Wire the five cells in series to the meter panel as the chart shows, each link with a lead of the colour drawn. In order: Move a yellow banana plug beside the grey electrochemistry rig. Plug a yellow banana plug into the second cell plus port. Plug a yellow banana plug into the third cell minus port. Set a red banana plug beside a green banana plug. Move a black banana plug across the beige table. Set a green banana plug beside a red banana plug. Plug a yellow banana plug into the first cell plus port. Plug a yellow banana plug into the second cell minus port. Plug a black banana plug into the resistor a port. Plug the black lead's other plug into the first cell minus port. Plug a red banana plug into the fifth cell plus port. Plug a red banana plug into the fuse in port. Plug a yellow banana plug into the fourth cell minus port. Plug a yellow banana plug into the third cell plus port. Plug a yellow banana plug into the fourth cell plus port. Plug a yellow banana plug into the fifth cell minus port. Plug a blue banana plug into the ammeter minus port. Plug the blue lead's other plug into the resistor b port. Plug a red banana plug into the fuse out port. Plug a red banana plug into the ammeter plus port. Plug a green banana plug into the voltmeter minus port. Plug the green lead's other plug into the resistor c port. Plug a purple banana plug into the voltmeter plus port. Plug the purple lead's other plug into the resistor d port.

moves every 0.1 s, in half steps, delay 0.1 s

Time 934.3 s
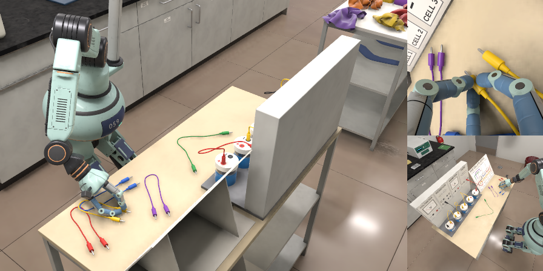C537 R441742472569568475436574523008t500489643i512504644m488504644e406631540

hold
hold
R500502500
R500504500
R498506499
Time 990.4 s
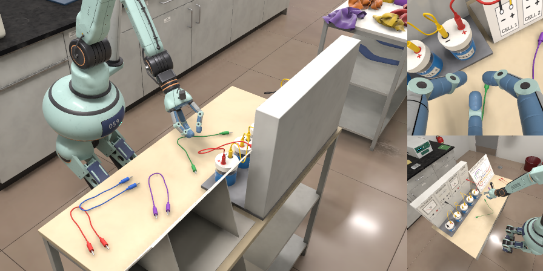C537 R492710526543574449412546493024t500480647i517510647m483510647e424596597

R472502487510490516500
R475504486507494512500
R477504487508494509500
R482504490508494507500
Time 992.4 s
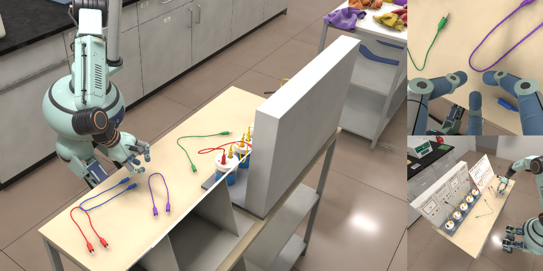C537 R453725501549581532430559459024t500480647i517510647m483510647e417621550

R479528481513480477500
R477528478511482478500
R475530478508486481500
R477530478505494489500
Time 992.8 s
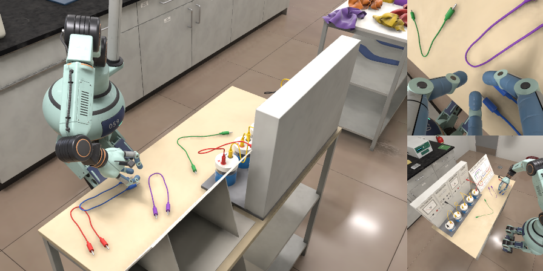C537 R448731497555569546447572455024t500480647i517510647m483510647e412635538

R481524486
R488514492501502498500
R494506498500502500500
R500502500
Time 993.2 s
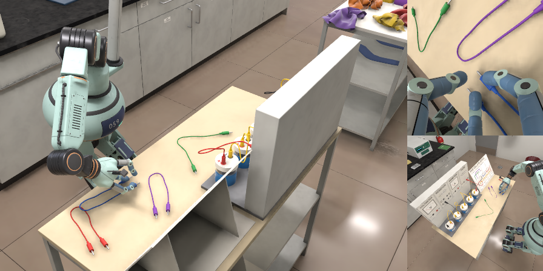C537 R445734495557568547448574457024t500480647i517510647m483510647e410639535

hold
hold
hold
R499506502
R499514504500502500500
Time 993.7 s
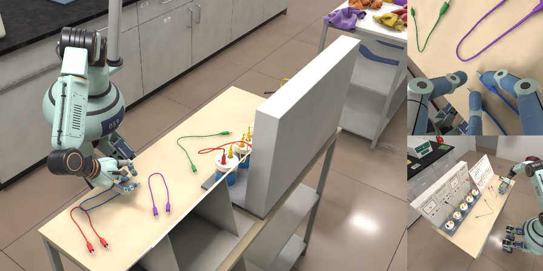C537 R445734495557568546448573457024t500480647i517510647m483510647e410639535

R501518504
R501516502
R501514502
R501512502
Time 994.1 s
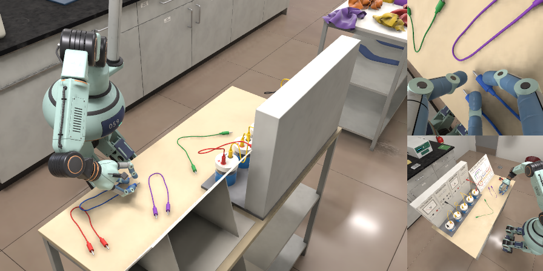C537 R445738496557568546447573457024t500480647i517510647m483510647e410641535

R500512500
R498512499
R498510499
R498508499
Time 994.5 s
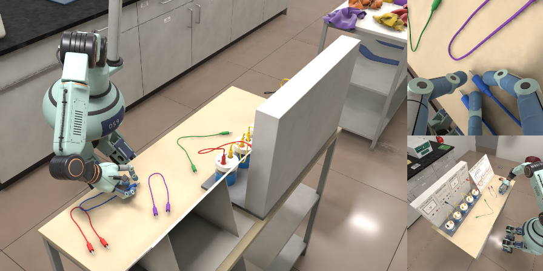C537 R445740496557568546447573457024t500480647i517510647m483510647e410642534

R500508500
R502508501
hold
R502506501i501502501m499502501
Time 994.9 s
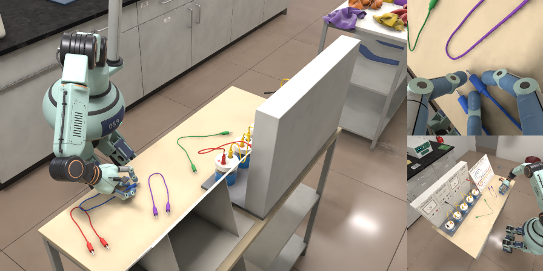C537 R445741496557568546447573457022t500480647i517507646m483507646e410643534

R502506501i501503501m499503501
R502506501i501504501m499504501
Ri502505501
Rm499505501
Ri502506501m498506501
Ri502506502m498507502
Ri503507502
Rm498507502
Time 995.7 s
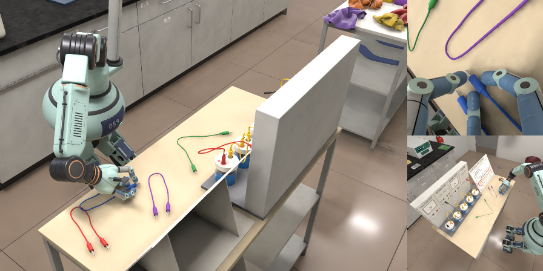C537 R445741496557568546447573457022t500480647i517508646m483508646e410643533

Rt500503500i499503502m502503502
Rt500503499i497501500m503501500
R502508501t500507497i493497497m507498497
Rt500509496i489495495m511496495
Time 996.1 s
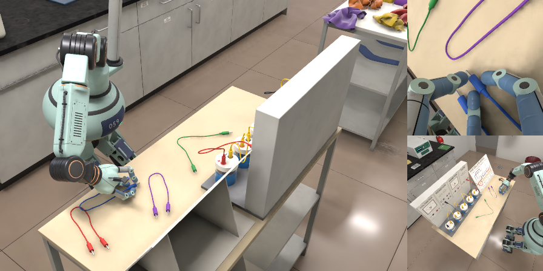C537 R445741496557568546447573457019t500482646i516507646m484507646e410643533

hold
Ri493498497
Rt500500501i495500499m505500499
Rt500501500i493499497m507499497
hold
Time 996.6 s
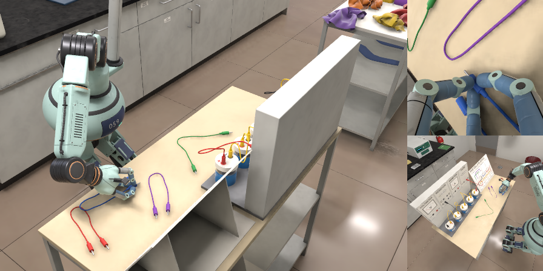C537 R445742496557568546447573457008t500489643i512504644m488504644e410643533

R501502498
hold
hold
hold
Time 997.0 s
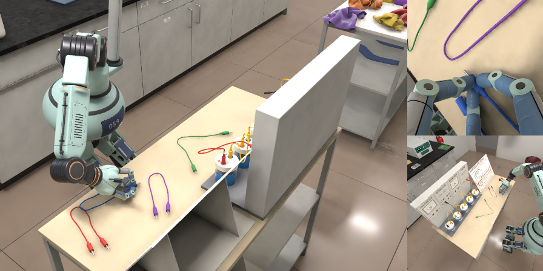C537 R446742496557568546447573457008t500490643i512504644m488504644e410644533

hold
R498498499
R498496499
R500492500
R502488501
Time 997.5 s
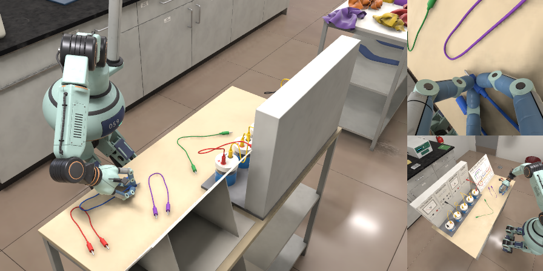C537 R445742496557568546447573457008t500490643i512504644m488504644e410643533

R502484501
R501480502
R501478502
R501480502
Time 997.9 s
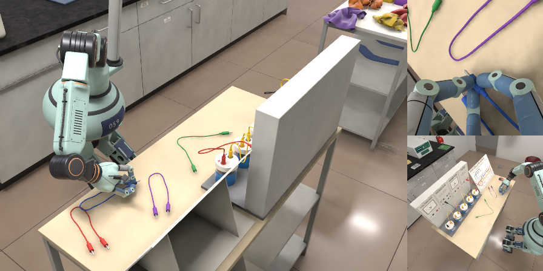C537 R446738496557568546447573457008t500490643i512504644m488504644e410640535

Rm507500497
R499496502
hold
R500500500
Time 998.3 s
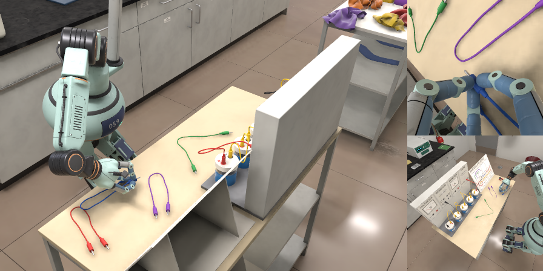C537 R446736496557568546447573457008t500490643i512504644m488504644e410639535

R500498500m507499497
R502486501
R503472503498500499500
R503454505494500498500
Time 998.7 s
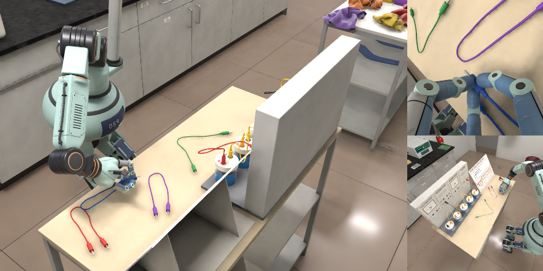C537 R446733497557568546447573457008t500490643i512504644m488504644e411637537

R502438507490500499500
R502426507488500498500
R503420503488502498500
R502418501485510500500i493500497
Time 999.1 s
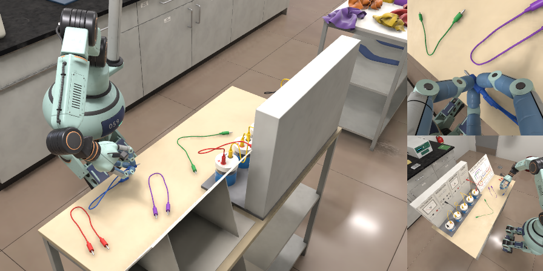C537 R447718498558571539448570451008t500490643i512504644m488504644e410625545

R501418502481516500500
R506426508479522500500
R510432507477524499500
R512434508477524501500i493499497
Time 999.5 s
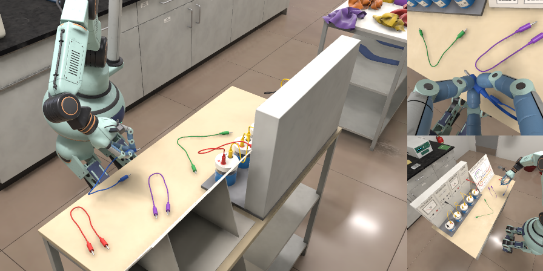C537 R448702498563576518440562449008t500490643i512504644m488505644e410610561

R514430509475524501500
R519430508473522498500
R522428505473522498500
R523430501473522498500
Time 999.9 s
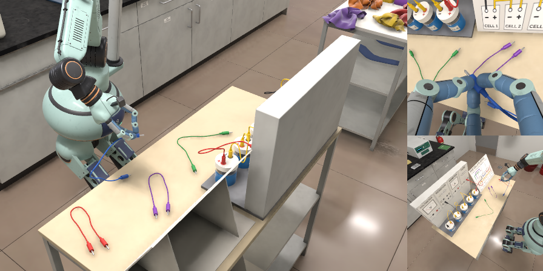C537 R452687499564576492431552449007t500490643i512504644m488504644e411598580

R525430501473522498500
R528428504474522496500
R534426506472520496500
R539428510473518494500
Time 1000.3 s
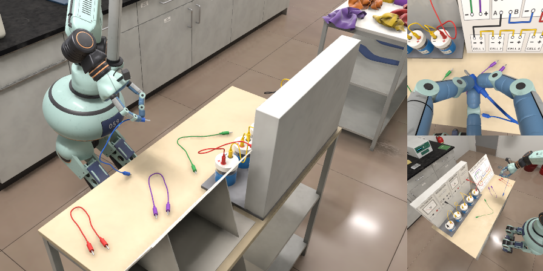C537 R458671498562571467424544451007t500490643i512504644m488504644e411593599

R543430515475514492500
R550432522478512491500
R554434527478510489500
R555442532480510490500
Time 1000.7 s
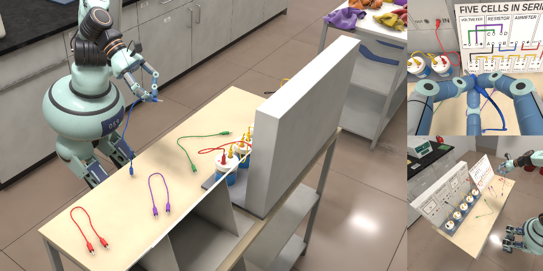C537 R469656502562559449422540451007t500490643i512505644m488504644e408590614

R556450534485510489500
R561458540487508488500
R566468545488508490500
R564476551490506491500
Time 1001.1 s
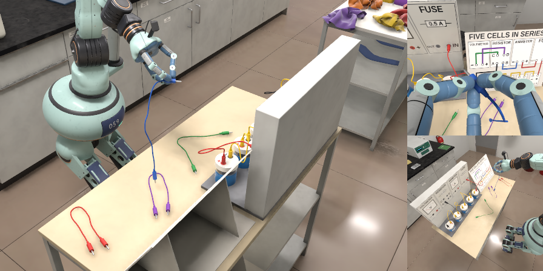C537 R482646510562549439422541453007t500490643i512505644m488504644e402590621

R558482556492502491500
R557486559495502490500
R555488561497502491500
R558490564499500491500
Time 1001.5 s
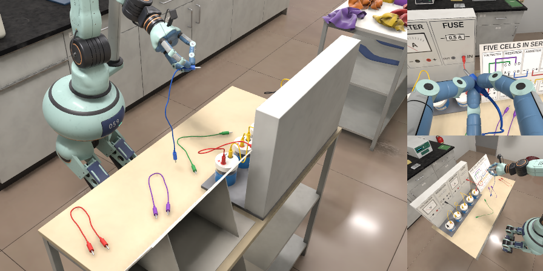C537 R494643522564542435423544453007t500490643i511505644m488504644e396590622

R560492564500500492500i494498497
R562496563505502489500
R563500561510502488500
R560500562512502489500
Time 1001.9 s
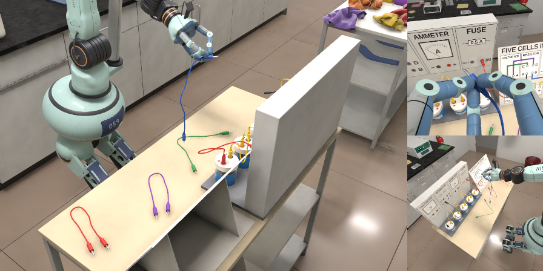C537 R508642536566539435426551456007t500490643i511505644m488504644e395589617

R558498564514502488500
R556500563517506486500
R556502561521510486500
R558510551525514487500
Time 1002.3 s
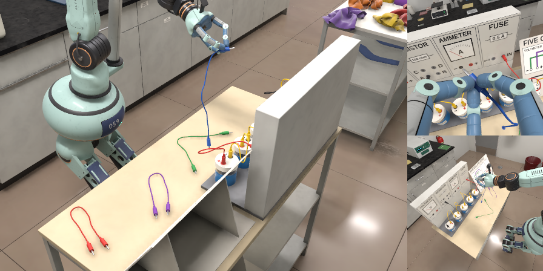C537 R520643550566541437430563467007t500490643i511504644m488504644e399590612

R555518534524518489500
R549526511524522491500
R542536494523524494500
R541550481520522498500t500501500i493498498m507498498
